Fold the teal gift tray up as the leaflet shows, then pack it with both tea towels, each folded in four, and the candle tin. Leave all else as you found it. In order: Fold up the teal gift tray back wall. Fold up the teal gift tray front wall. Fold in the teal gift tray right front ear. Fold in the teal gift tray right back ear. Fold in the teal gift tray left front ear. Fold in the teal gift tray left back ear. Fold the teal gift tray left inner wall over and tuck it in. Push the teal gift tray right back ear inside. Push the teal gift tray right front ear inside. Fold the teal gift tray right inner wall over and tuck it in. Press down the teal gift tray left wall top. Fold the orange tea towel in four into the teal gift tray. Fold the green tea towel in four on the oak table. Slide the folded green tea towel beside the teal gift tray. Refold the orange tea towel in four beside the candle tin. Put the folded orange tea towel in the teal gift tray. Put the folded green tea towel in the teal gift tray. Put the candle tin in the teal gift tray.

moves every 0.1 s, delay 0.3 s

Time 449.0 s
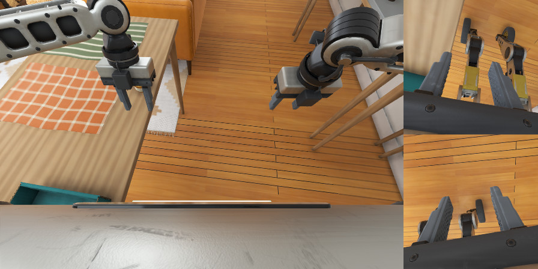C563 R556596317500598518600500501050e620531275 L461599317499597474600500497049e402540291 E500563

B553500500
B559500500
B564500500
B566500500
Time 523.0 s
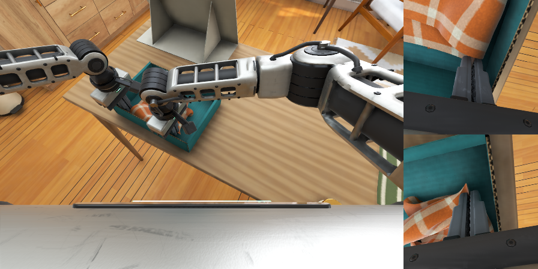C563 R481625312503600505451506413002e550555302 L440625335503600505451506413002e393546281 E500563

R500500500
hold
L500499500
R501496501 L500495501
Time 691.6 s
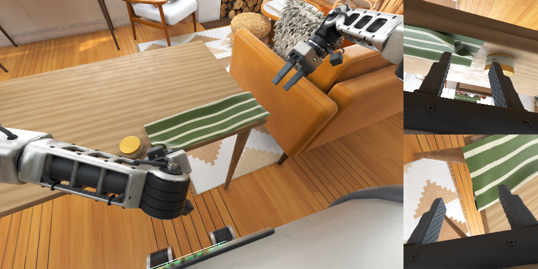C554 R569599368448582477425443468069e595538310 L475604303472571565408500461050e419554279 E483554

hold
R499501500500500501500
R497503499
R496504499499500502500
R496504499499500502497
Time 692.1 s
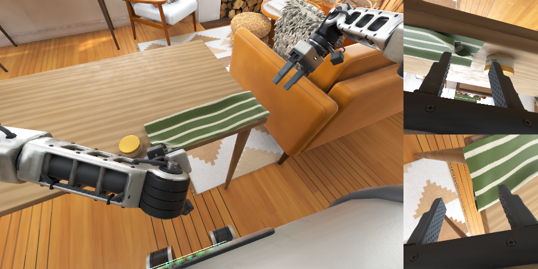C554 R569598368448582477425443468069e595537310 L475604303472571565408500461050e419553279 E483554

R496505498499500502507
R496504498
R496504499500500502500
R496504499499500502500
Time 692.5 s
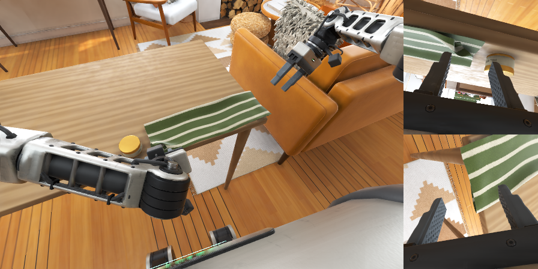C554 R568600367446580476426441468068e594538310 L475604303472571565408500461050e419553279 E483554

R496504498499500502500
R496504498
R496504499499500502500
R496504499499500502497
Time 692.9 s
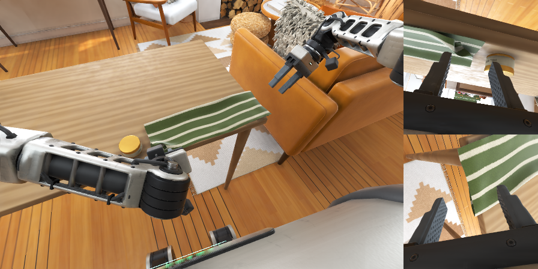C554 R566601367443579475428438469066e594540310 L475604303472571565408500461050e419553279 E483554

R495504499499500502507
R496504498
R496504498500500502500
R496504499500500502500
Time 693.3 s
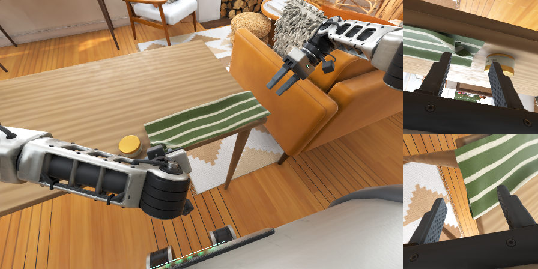C554 R564603366441577474429436470064e593541311 L475604303472571565408500461050e419553279 E483554

R496504499499500502500
R496504499499500502500
R496504498499500502500
R496504498499500502503
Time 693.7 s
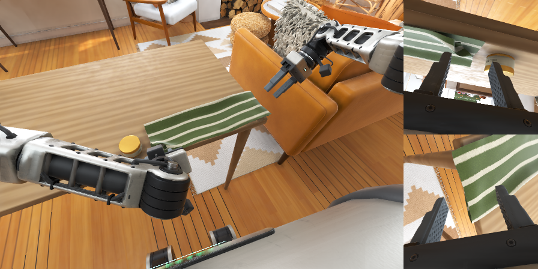C554 R562605365439575474431434470063e593543311 L475604303472571565408500461050e419553279 E483554

R496504499
R496504499499500502495
R496504499
R496504499499500502500
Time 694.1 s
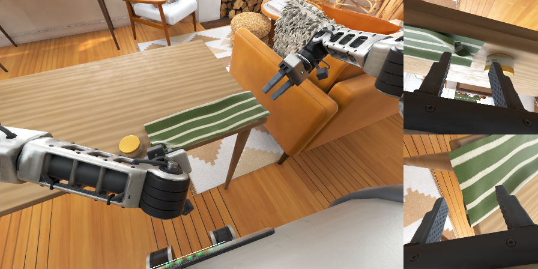C554 R560607365437573473433431471066e591544311 L475604303472571565408500461050e419553279 E483554

R496504499
R496504498500500502500
R496504498499500502500
R497504499499500502500
